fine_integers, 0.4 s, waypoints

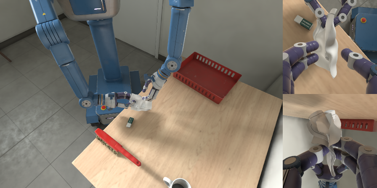R 500 158 93, 0 97 -24, -99 -4 -14, 0, tips 0 -8 144, 12 6 145, -12 7 146. L 491 228 127, 2 -52 -85, -100 -4 0, 36, tips 0 27 145, 12 -26 146, -12 -26 147. Camera 997 153 799, -60 6 -80, 13 99 -2
50021,15842,9341,-14671,12635,9857,0,0,-751,14357,1151,640,14498,-1152,746,14555,49143,22842,12653,19562,-18732,5544,3604,0,2696,14533,1152,-2587,14640,-1151,-2648,14662

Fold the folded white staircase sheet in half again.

50001,15860,9351,-14670,12638,9853,0,0,930,13456,1152,-580,13894,-1151,-562,13904,49036,24101,14311,19446,-18664,5712,3588,0,2704,14530,1151,-2552,14643,-1152,-2712,14669
